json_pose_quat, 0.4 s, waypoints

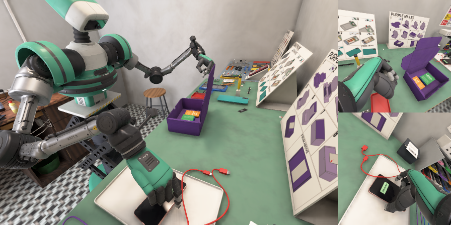R 569 -366 29, -1 0 -100, 96 -29 -1, 54, tips 15 -1 124, 15 94 125, 6 44 74, -10 40 66, -22 39 59. L 563 246 157, -12 -70 -71, -98 17 0, 0, tips 21 -44 81, 17 -48 124, 6 -43 75, -10 -40 67, -22 -38 60. Base. Camera 696 -570 395, -35 80 -49, 93 36 -8
{"right": {"position": [0.569, -0.366, 0.029], "rotation": [0.004, -0.803, -0.596, 0.003], "gripper": 0.054, "thumb": [0.015, -0.001, 0.124], "index": [0.015, 0.094, 0.125], "middle": [0.006, 0.044, 0.074], "ring": [-0.010, 0.040, 0.066], "little": [-0.022, 0.039, 0.059]}, "left": {"position": [0.563, 0.246, 0.157], "rotation": [0.293, 0.594, -0.707, 0.247], "gripper": 0.000, "thumb": [0.021, -0.044, 0.081], "index": [0.017, -0.048, 0.124], "middle": [0.006, -0.043, 0.075], "ring": [-0.010, -0.040, 0.067], "little": [-0.022, -0.038, 0.060]}, "base": [0.000, 0.000, 0.000]}

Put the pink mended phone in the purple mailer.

{"right": {"position": [0.569, -0.366, 0.017], "rotation": [-0.002, -0.806, -0.593, -0.002], "gripper": 0.049, "thumb": [0.015, 0.004, 0.124], "index": [0.015, 0.089, 0.125], "little": [-0.021, 0.039, 0.059]}, "left": {"position": [0.562, 0.246, 0.157], "rotation": [0.292, 0.594, -0.708, 0.245], "index": [0.017, -0.047, 0.124], "ring": [-0.010, -0.040, 0.066]}}
